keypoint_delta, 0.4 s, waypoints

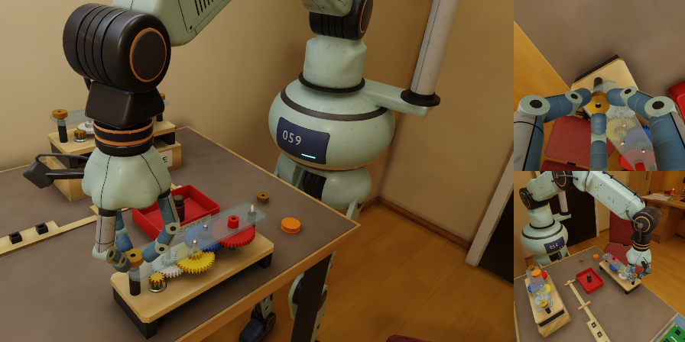R -123 344 395, 0 100 0, 30 0 96, 20, tips 0 -18 146, 15 9 146, -17 9 145. Base. Camera 452, 5 48 88, 100 -10 0

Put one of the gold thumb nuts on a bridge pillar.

R501500499510500493490501506t500497500i502501500m498501500 B500500500
